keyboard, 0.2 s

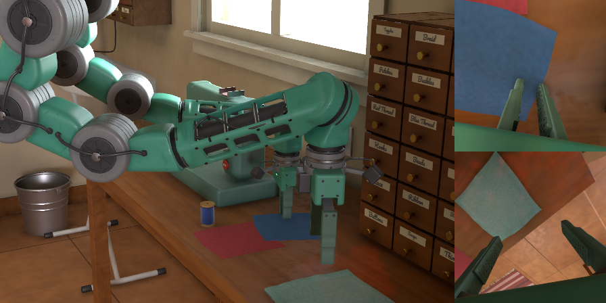R 161 489 1076, 0 100 0, 3 0 -100, 104. L 146 660 1602, 1 100 0, -14 0 99, 22. Base. Camera 659, 0 29 96, 100 0 0

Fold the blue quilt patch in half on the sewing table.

L> f1 w1 x10
